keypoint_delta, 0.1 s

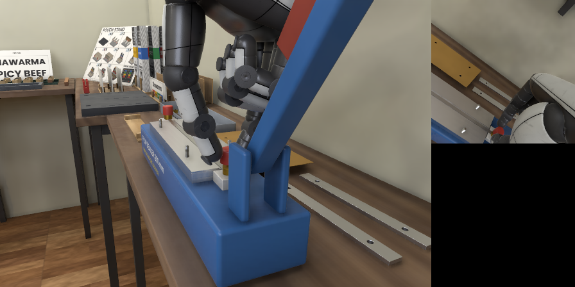R 12 99 311, 0 100 0, 93 0 37, 2, tips 22 50 176, 22 85 178, 9 62 93, -14 59 83, -31 58 75. Base. Camera 205, 0 31 95, 100 0 0

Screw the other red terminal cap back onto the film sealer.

R500502500503499501495499498t501504499i501495499m500500500r500500500l501500500 B500500500
